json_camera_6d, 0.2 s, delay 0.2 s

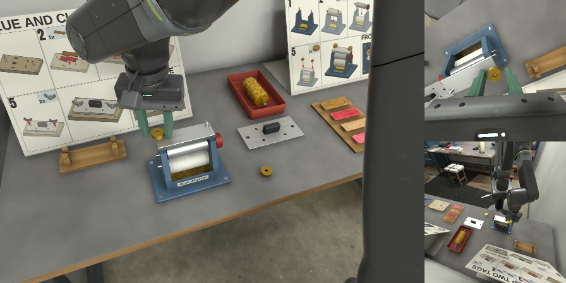R -110 -21 574, -3 69 72, -100 -4 0, 35. Base. Camera 535, 2 -69 -72
{"arm": {"position": [-0.110, -0.021, 0.574], "rotation": [-0.026, 0.724, -0.690, -0.999, -0.037, -0.002], "gripper": 0.035}, "base": [0.000, 0.000, 0.000]}

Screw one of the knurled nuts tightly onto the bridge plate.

{"arm": {"position": [-0.109, -0.022, 0.574], "rotation": [0.723, 0.517, -0.458, -0.690, 0.512, -0.512], "gripper": 0.035}, "base": [0.000, 0.000, 0.000]}
